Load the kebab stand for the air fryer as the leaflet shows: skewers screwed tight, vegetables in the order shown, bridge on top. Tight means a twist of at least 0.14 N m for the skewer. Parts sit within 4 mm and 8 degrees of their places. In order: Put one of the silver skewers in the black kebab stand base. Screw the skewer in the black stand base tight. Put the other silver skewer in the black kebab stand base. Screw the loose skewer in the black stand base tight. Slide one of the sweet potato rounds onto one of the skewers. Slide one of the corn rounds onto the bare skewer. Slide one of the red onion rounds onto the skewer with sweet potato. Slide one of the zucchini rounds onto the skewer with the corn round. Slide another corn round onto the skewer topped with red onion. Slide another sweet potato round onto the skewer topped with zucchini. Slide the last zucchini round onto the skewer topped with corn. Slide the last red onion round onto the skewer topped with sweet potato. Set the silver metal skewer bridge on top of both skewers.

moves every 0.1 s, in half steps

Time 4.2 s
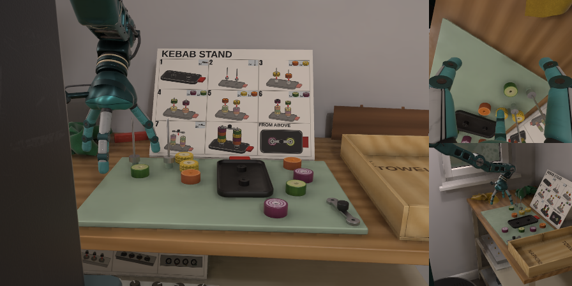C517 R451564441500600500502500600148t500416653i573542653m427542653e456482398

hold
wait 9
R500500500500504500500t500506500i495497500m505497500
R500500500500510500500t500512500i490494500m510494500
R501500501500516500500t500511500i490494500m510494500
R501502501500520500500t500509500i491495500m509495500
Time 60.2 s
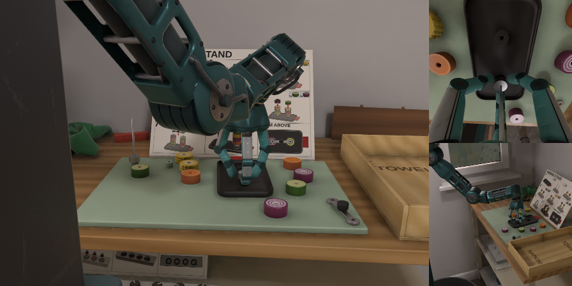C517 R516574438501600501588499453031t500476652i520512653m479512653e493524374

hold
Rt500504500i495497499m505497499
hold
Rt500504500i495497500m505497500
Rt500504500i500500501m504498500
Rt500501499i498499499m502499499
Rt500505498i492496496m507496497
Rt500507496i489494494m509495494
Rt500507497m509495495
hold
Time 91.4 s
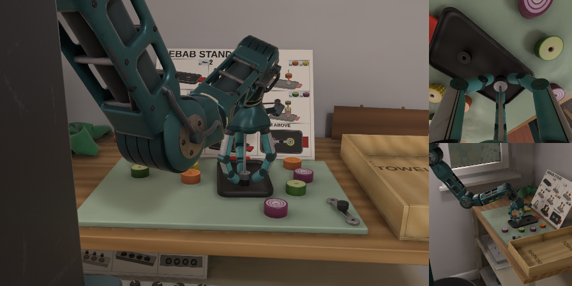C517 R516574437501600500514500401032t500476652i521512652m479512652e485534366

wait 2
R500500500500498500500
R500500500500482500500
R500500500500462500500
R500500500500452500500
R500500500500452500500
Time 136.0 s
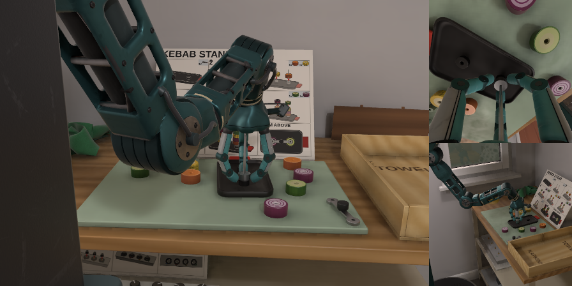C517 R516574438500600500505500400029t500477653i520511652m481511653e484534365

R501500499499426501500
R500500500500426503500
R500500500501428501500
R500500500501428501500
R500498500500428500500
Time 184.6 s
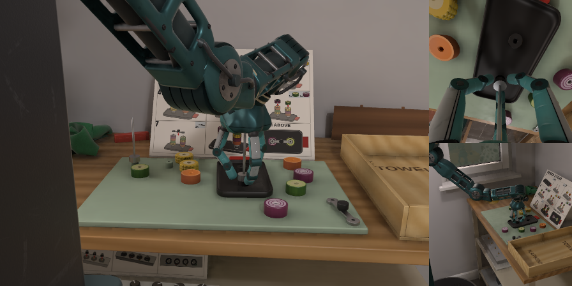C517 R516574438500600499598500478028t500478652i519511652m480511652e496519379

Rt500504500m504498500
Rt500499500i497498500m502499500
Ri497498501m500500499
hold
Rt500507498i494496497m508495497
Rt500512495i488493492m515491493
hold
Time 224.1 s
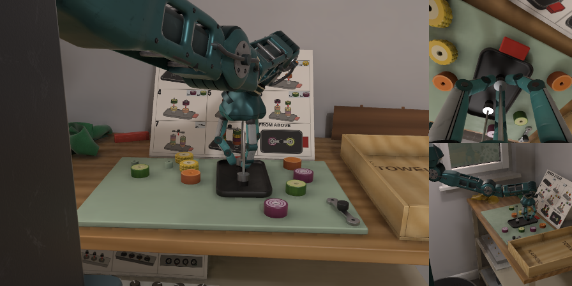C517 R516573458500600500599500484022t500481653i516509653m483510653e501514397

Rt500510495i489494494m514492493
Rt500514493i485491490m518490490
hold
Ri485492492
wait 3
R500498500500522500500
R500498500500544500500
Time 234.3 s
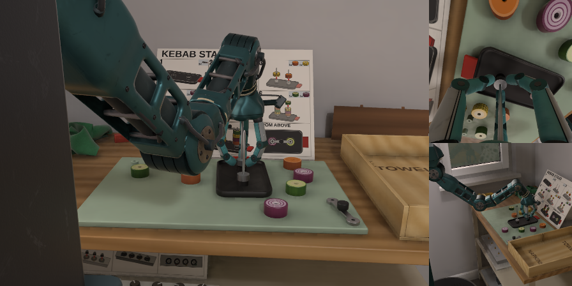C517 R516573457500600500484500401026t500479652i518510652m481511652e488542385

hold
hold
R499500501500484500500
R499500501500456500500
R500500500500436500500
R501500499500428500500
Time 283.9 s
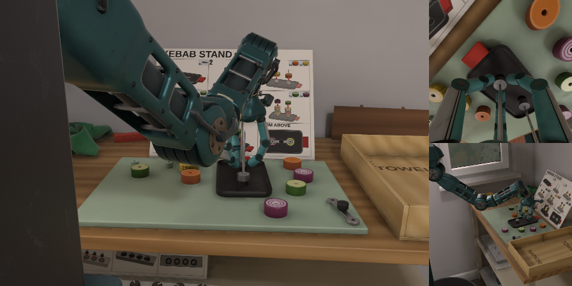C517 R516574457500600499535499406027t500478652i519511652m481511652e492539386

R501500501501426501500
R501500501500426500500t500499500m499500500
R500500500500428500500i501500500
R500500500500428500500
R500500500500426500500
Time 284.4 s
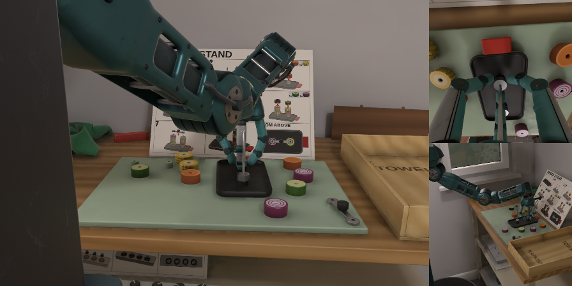C517 R516574457501600500585500447029t500477652i520511652m480511652e498528391

R501500501500426500500
R500498500499442501500
R500498500499470501500
hold
hold
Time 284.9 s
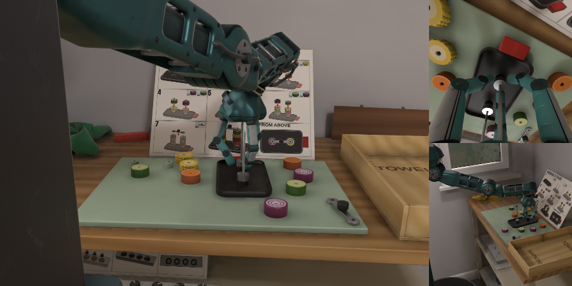C517 R516574458500600500599500484029t500477652i520512652m480511652e501514397

hold
hold
hold
R500502500
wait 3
Rt500505500i496498500m504498500
hold
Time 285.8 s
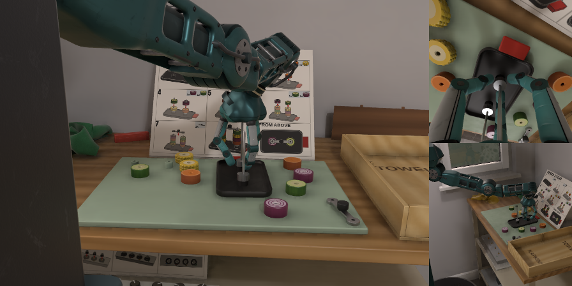C517 R516574458500600499599500484028t500478652i519511652m481511652e501514397

Rt500505500i496497500m504498500
Rt500499500i495497500m504498500
Rt500504498i496498498m503498498
Rt500511495i489493493m511494494
Rt500517492i482489488m518489489
Rt500518491i479488487m520488488
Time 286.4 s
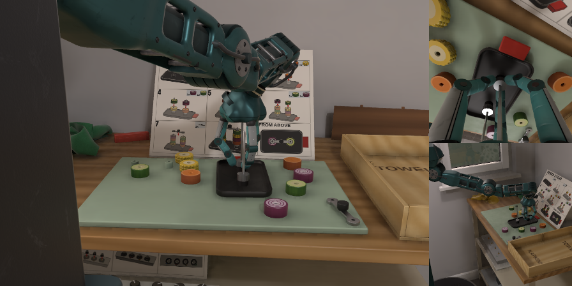C517 R516574458500600499599500484019t500482652i515509652m485509652e501514397

Ri480488488
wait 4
R500496500
hold
hold
R500496500501522499500
R499496499501544499500
R499496499500554500500
R499496499500556500500
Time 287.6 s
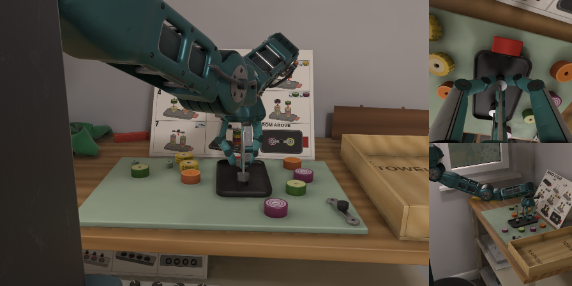C517 R516574458500600499592500460019t500482652i515509652m485509652e499523394

R499496499500556500500
R499496499503556500500
R499496499500554500500
R500496500500554500500
R499496501500554500500
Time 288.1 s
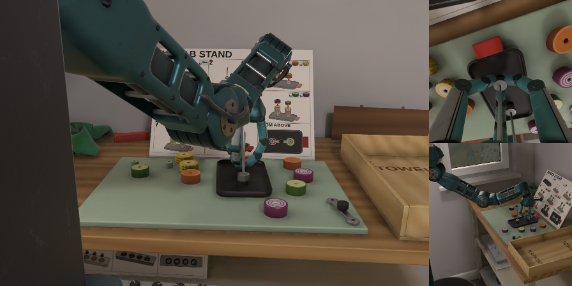C517 R516574457500600499566500425019t500482652i515509652m485509652e496534388

R499496501501556499500
R499496501501556499500
R499496501501554499500i481488488m519488488
R500496500500554500500i481488488m519488488
R500496500500554500500i481488488m519487488
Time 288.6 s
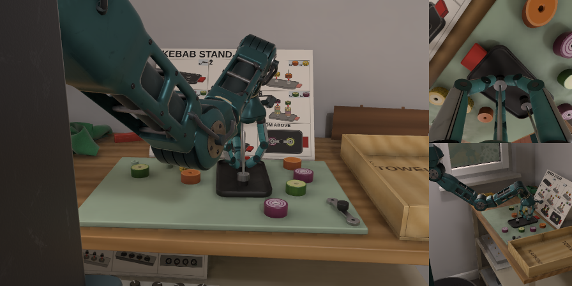C517 R516574457499600500518500402019t500482652i515509652m485509652e491541385

R500496500499554499500i481488488m519487488
R501496501500552497500i481488488m519487488
R501496501501534499500i481488488m519487488
Ri481488488m519487488
R500496500500502500500i481487488m519487488
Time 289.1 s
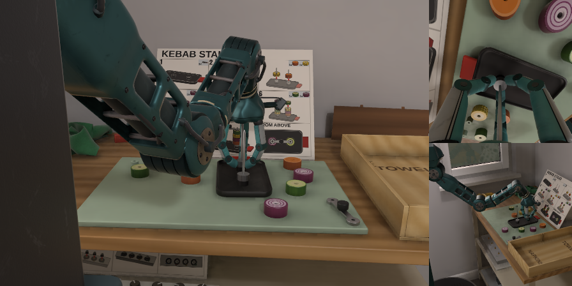C517 R516574457500600500484500401019t500482652i515509652m485509652e488543385

Ri481487488m519487488
Ri481487488m519487488
Rt500513494i485490491m515490491
Rt500504498i495497497m505496497
Rt500499500i501500500m499500500
Rt500499500
Rt500498500i501501500m499501500
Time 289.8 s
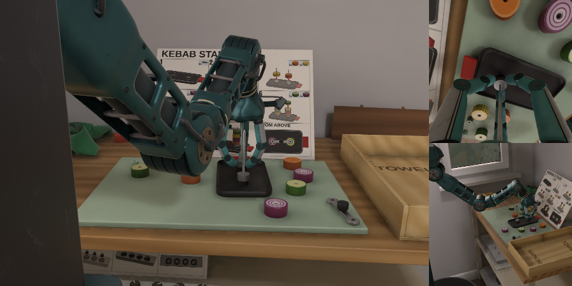C517 R516574458500600500484500401023t500480652i517510652m483510652e488542385

Rt500498500i501501500m499501500
Rt500498500
hold
R500502500500496500500i501501500m499500500
R500502500500470500500i502501500m499501500
R500502500500444500500t500499500
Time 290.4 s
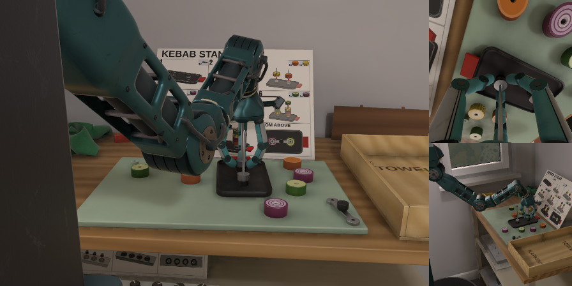C517 R516574458500600500497500400027t500478652i519511652m481511652e488542385

R500500500500430500500m499501500
R500500500500426500500
R499500499499426501500
R499500499499426501500
R500498500500426500500
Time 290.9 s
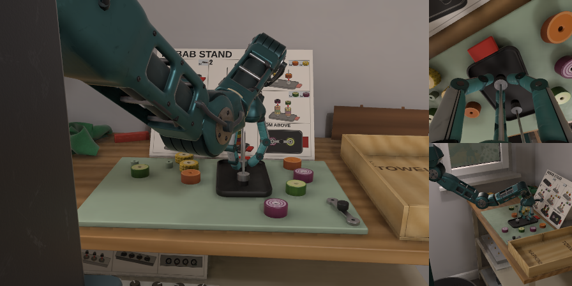C517 R516574457500600499558499419029t500477652i520511652m480511652e494536387

R500498500500428500500
R500500500500428500500
R503500500501426501500
R501500501501426501500
R501498501500432500500
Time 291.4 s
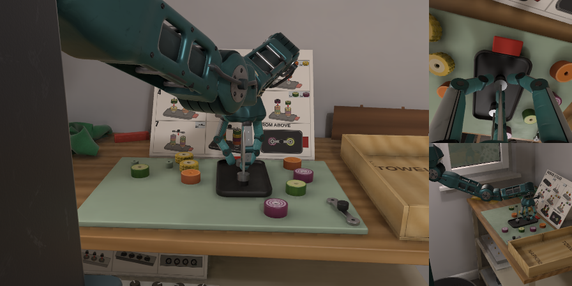C517 R516574458500600500596500471029t500477652i520511652m480511652e500522394

R499498501500456500500
R499498499
hold
hold
Rt500503500i498499500m502499500
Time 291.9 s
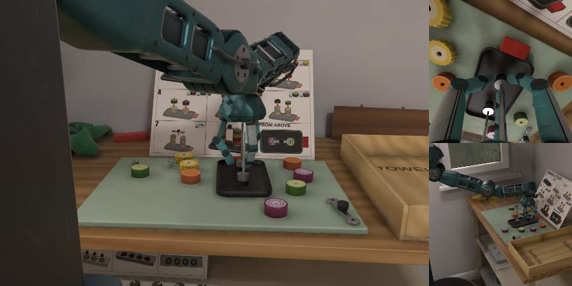C517 R516574458500600500599500483029t500477652i520511652m480511652e500516397

Rt500505500i496497500m504498500
Rt500505500
Rt500505500i495497500m504498500
R500500500t500499500i500500499m502499500
Rt500506497i491495495m508495496
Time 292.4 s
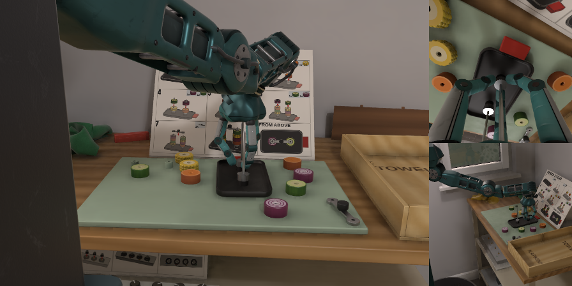C517 R516574458500600500599500483022t500481653i518510653m483510653e501515397

Rt500513493i483490490m516491490
Rt500513494m515491491
Ri485491492m514492492
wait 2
R500498500500520500500
R500498500500542500500
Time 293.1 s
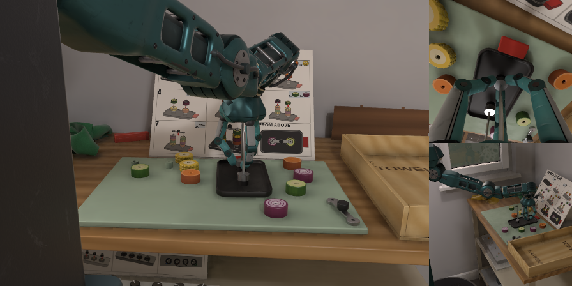C517 R516574458500600500597500474019t500482652i516509652m485509652e500517396

R500498500500554500500
R500498500500556500500
R500500500500556500500
R500500500500556500500
R500498500500554500500
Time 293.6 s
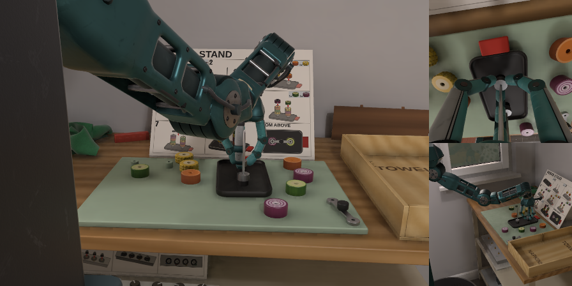C517 R516574458500600500573500431019t500482652i516509652m485509652e497531390

R501500499500554500500
R501500499500554500500
R501500499500556500500
R501500499500556500500
R501500499499556499500
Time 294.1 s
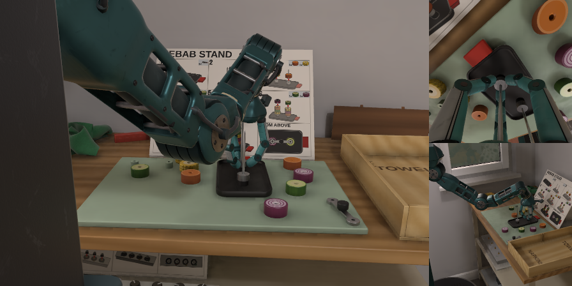C517 R516574458499600500532500405019t500482652i516509652m485509652e493538386

R501498499499554499500
R501498499500554500500
R499498499501554499500t500513494i485490492m515491492
R499498499501552499500t500514493i483489490m517490490
R500498497500534500500t500512494i486491492m514492492
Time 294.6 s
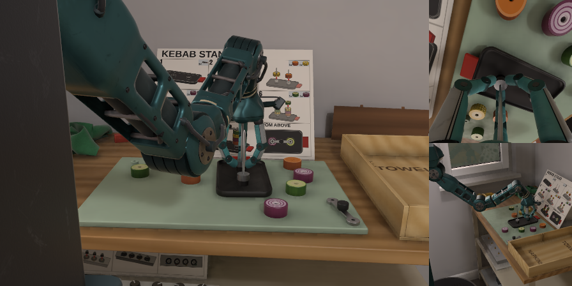C517 R516574458500600501486501401019t500482652i516509652m485509652e488542385

Rt500513494i484490491m516491491
Ri485490492m515491492
Rt500514493i483489490m517490490
Rt500512495i486491493m514492493
Rt500504499i495497498m505497498
Rt500499500i501500500m499500500
Rt500499500i501501500m499501500
Rt500499499i502501499m499501499
R500500500t500498499m498501499
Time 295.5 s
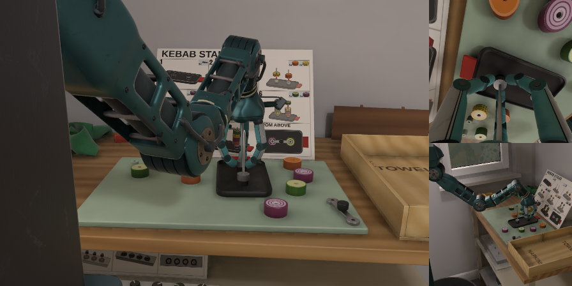C517 R516574457500600500484500401024t500479652i518510652m483510652e488543385

Ri502501500m498501500
hold
R500500500500496500500
R500500500500472500500m499501500
R500500500500444500500t500499500
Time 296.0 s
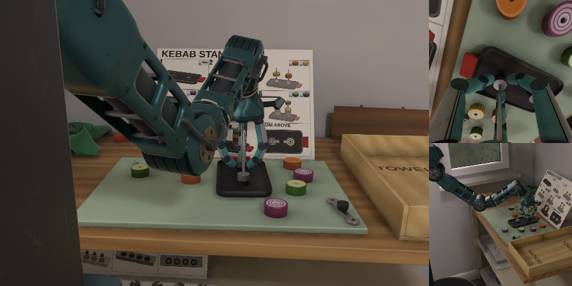C517 R516574457500600500496500400027t500478652i519511652m481511652e488542385

R500498500500428500500t500499501
R500498500500426500500i501501501
R500500500500426500500m499500501
R500500500500426500500
R500500500500426500500
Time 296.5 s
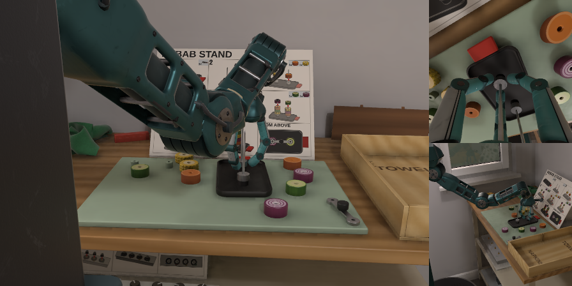C517 R516574457501600500558499419030t500477653i520512653m480512653e494536387

R500500500500428500500
R500500500500428503500
R500500500500428503500
R500500500500426500500
R500500500500432500500
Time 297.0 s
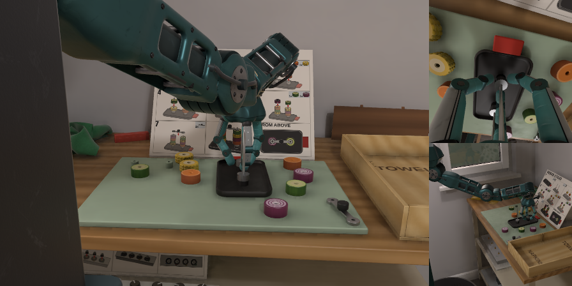C517 R516574458500600500596500471030t500477653i520512653m480512653e499522394

R499498501500456500500
R500498500500482500500
hold
hold
Rt500503500i497498500m503498500
Rt500506500i495497500m505497500
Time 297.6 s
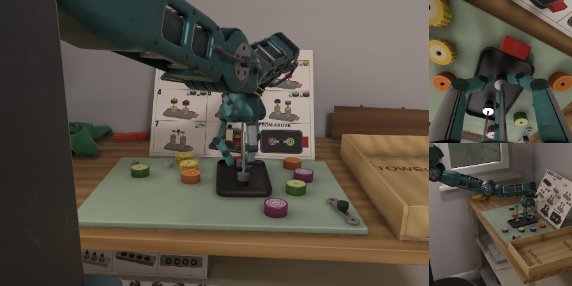C517 R516574458500600500599500484029t500477653i520511653m480511653e501515397

Ri495497500m505497500
Rt500506500i499499500m505497500
Rt500502499i497498498m502499499
Rt500508496i488493494m510494494
Rt500513493i481489490m516491490
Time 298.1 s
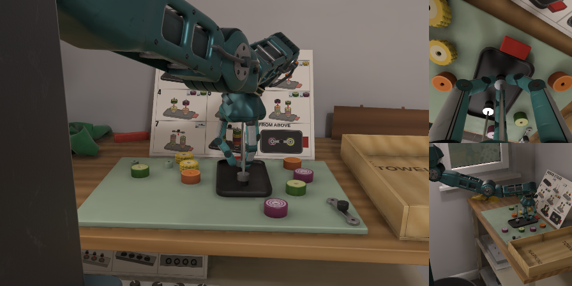C517 R516574458500600500599500484020t500482653i517510653m485509653e501515397

Rm516491491
Ri483490491
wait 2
R500498500500522500500
R500498500500544500500
R500498500500554500500
R500498500500554500500
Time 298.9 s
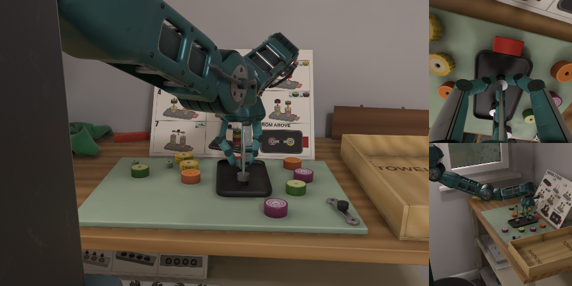C517 R516574458500600500592500460019t500483652i517510653m485509652e499523394

R500498500500556500500
R501498499500556500500
R501498499501556499500
R501498499501554499500
R501498499500554500500t500514493i481489489m517490490
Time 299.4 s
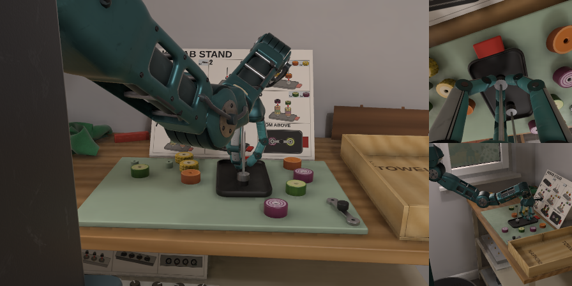C517 R516574458500600500566500425019t500482652i516509653m485509652e495534388

R501498499500556500500t500513494i482490490m516491491
R500498497500556500500t500515492i481488488m518490489
R500498497500554500500t500513494i483490491m516491491
R500498497500554500500t500515493i481488489m518490490
R500498497499554499500t500517492i479487487m520489488
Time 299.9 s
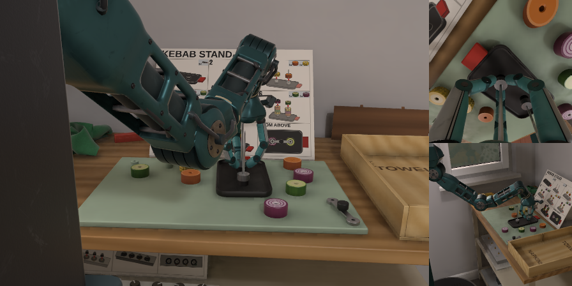C517 R516574458499600500518500402019t500482652i516509653m485509652e491541385

R500498497499554499500t500518491i478487486m521488487
R500498497500552500500i478487486
R500498497500534500500i478487486
hold
hold
